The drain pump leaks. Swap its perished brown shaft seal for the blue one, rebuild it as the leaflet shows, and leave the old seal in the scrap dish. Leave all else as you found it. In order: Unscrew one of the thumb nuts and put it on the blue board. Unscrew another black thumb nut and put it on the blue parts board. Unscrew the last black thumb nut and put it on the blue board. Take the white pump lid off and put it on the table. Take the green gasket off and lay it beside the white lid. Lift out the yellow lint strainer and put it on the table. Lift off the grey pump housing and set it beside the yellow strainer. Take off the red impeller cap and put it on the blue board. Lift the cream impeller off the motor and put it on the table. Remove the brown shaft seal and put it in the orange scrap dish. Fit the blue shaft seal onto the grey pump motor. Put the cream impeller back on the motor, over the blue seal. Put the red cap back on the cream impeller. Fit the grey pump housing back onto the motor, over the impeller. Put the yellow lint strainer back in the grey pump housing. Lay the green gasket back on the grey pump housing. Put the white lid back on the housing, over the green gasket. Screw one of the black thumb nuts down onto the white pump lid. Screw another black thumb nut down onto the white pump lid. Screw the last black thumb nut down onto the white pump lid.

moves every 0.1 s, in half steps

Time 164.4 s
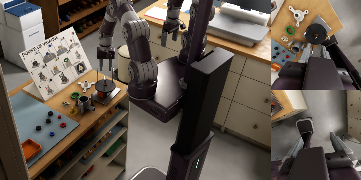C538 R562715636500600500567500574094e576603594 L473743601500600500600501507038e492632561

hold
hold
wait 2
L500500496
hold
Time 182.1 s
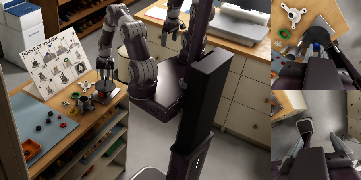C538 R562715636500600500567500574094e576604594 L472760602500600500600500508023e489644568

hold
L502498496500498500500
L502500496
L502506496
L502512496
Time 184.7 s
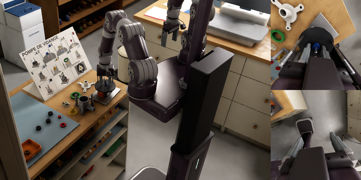C538 R562715636500600500567500574094e576604594 L472770602500600500600500508038e488651570

L500414498
L499400494
L497400494
L489414493498502500500
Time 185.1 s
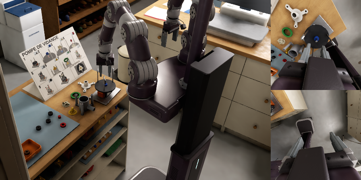C538 R562715636500600500567500574094e576604594 L472753601500600501600500508038e490636564

L468440484498506498500
L444464475498510498518
L424490461498512500500
L411508453500512502500
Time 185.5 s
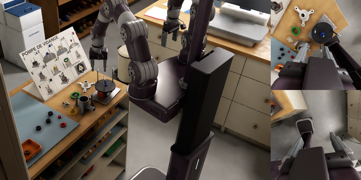C538 R562715636500600500567500574094e576604594 L462742597501600500600499502056e485632558

L409524453500514500500
L412536458500514500500
L414546456500514502500
L417554454500514504500
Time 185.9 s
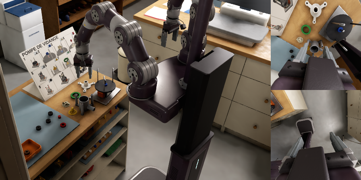C538 R561715636500600500567500574094e576604594 L445748589501600500600499493056e473639555

L419558454500514502500
L422558457500514502500
L426562459500512502500
L431568466502510502500
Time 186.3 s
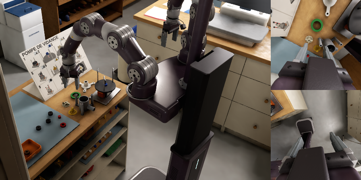C538 R561715636500600500567500574094e576604594 L426762579502600500598498482056e461652551

L454572477502506502500
L478572485
L493562493
L500550498500500504500
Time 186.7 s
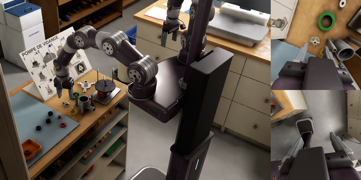C538 R561715636500600500567500574094e576604594 L419776575502600500598498479056e456666550

L502532500
L502516500
L502504500
L502500498
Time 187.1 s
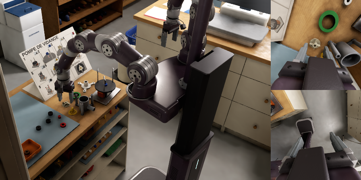C538 R561715636500600500567500574094e576604594 L419782575500600500598500479056e455670550

hold
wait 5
L504498500
hold
L502498498
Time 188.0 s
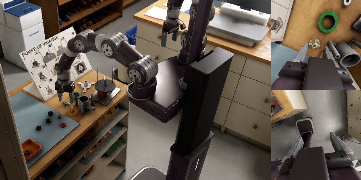C538 R561715636500600500567500574094e576604594 L420782575500600500598500479056e456670551

hold
L498500500500508500500
L496500500500522500500
L498506500500526500500
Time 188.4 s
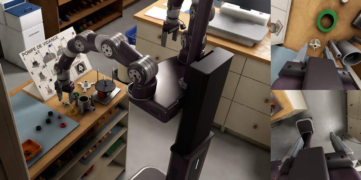C538 R561715636500600500567500574094e576604594 L419782575500600500596500472056e455671551

L500518502500518500500
L500524502500508500500
L500518498
L500510498
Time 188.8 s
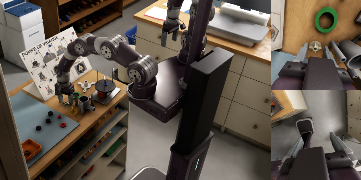C538 R561715636500600500567500574094e576604594 L419787576501600500593499464056e455675551

hold
hold
L502498498502500500460
L502498498502500500460
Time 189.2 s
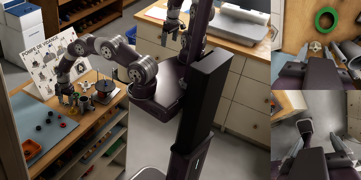C538 R561715636500600500567500574094e576604594 L419787576500600500593500464053e455676551

L500498498500500500460
L500498498500500500490
L500498498500500500490
L502498498500500500490
hold
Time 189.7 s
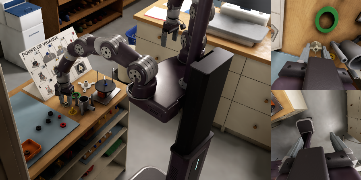C538 R561715636500600500567500574094e576604594 L419787576501600500593500464041e455676551

hold
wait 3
L500470498
L500440498
L500416500
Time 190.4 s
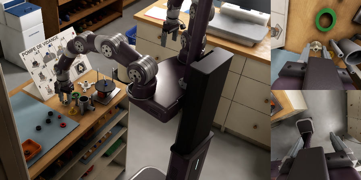C538 R561715636500600500567500574094e576604594 L419781576500600501593500464041e455670550

L502408502
L509422507498504500500
L519444510498506500500
L540454517500506498500
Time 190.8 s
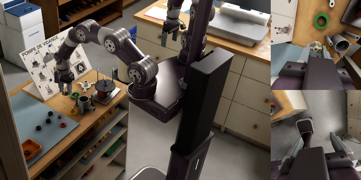C538 R562715636500600500567500574094e576604594 L420766577500600500593500462041e458656550

L561454527500506498500
L578450537500508500500
L588448542500508500500
L590448543500508498500
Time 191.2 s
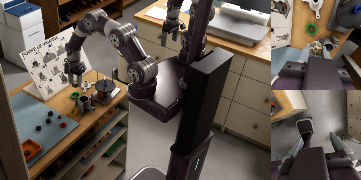C538 R561715636500600500567500574094e576604594 L433757583499600500591501458041e468644554

L590450541500508498500
L592452543500506498500
L595458547498506498500
L597466547498508498500
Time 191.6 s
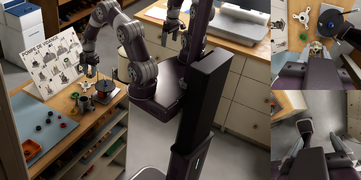C538 R561715636500600500567500574094e576604594 L454746594499600500588501453041e481635558

L593478545500508498500
L577504535502506498500
L554530524500504498500
L529554511500502498500
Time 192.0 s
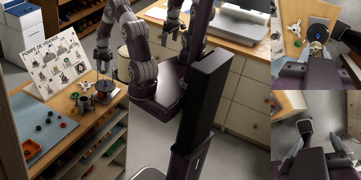C538 R562715636500600500567500574094e576604594 L470746602500600499586500449041e490635563

L512562501
L504552498
L502532498
L502512496
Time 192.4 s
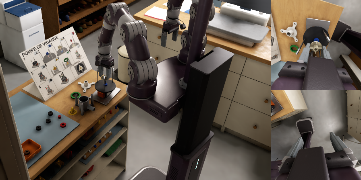C538 R561715636500600500567500574094e576604594 L472757603500600500586500449041e489643567

L502502496
L500498498
hold
hold
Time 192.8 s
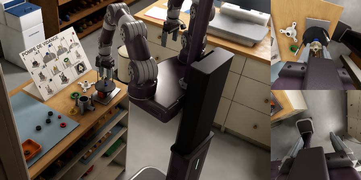C538 R562715636500600500567500574094e576604594 L472758603500600500586500449041e489643567

hold
hold
L498498496
hold
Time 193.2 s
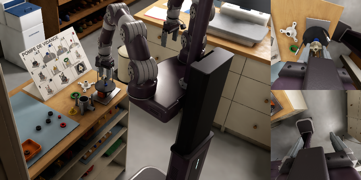C538 R562715636500600500567500574094e576604594 L472758603500600500586500449041e489643567

hold
hold
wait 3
L504500500
L506504505
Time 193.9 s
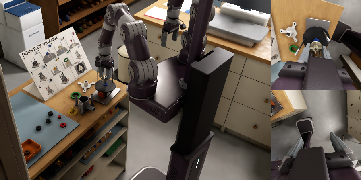C538 R562715636500600500567500574094e576604594 L472758603500600500586500449041e489643567

L504506504
L500506500
L500508498
L500510498
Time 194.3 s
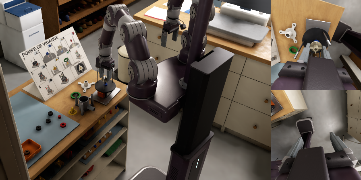C538 R562715636500600500567500574094e576604594 L472760604500600500586500449041e489645568

L500510498
L500510500
hold
hold
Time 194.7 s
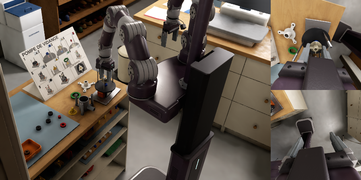C538 R561715636500600500567500574094e576604594 L472762604500600499586499449041e489646569

hold
hold
L502514502
L502528502
L500526502
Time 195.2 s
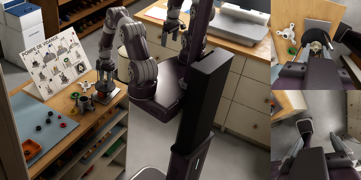C538 R562715635500600500567500574094e576604594 L472765603500600499586499449041e488649570

L500516502502502500515
L500506502
L502500502502500500500
hold
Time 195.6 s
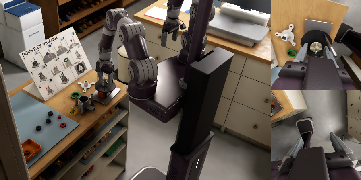C538 R561715636500600500567500574094e576604594 L472767604500600500585500448056e488651571

L500498496
hold
hold
hold
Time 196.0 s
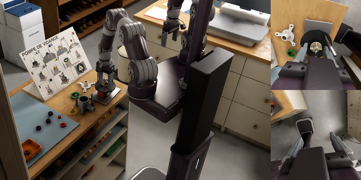C538 R562715636500600500567500574094e576604594 L472767604500600500586500448056e488651570

L500470498
L500438500
L498414500
L494404497
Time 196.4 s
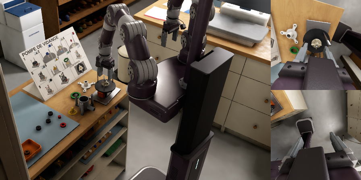C538 R562715636500600500567500574094e576604594 L472756605500600501586500448056e490642567

L485416488500498500500
L475438473498494500476
L455462451498488500500
L435480432498482500500
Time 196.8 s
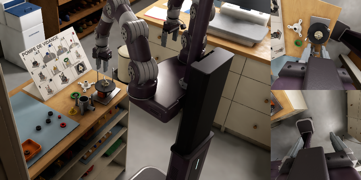C538 R562715636500600500567500574094e576604594 L466743599500600501588501452032e488632560

L428498423500478500500
L427510419500478500500
L427528419500478500500
L427544421498478500500
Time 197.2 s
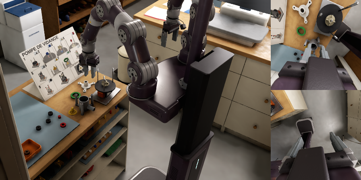C538 R562715636500600500567500574094e576604594 L451745583501600501594500467032e478632552

L426552425498478502500
L428554427498480502500
L428556425500480502500
L429558421500478502500
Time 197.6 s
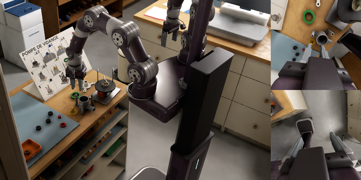C538 R561715636500600500567500574094e576604594 L435756568501600501598499481032e466641546

L433562422500478502500
L436566428500478502500
L439568435500478502500
L445564439498480502500
